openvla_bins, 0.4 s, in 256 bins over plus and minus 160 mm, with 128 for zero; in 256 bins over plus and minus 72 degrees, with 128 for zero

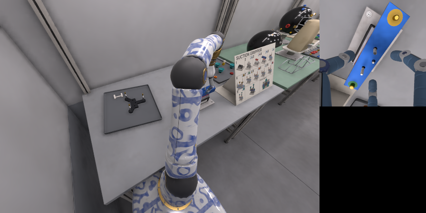R 245 -112 701, 1 69 72, -50 -62 61, 75, tips 0 -46 147, 39 23 146, -39 23 146. Base. Head -30 47. Camera 555, 0 -68 -73

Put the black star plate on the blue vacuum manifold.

96 115 111 130 130 133 155 128 125 128 131 129 128 125 130 128 128 128 128 128 128
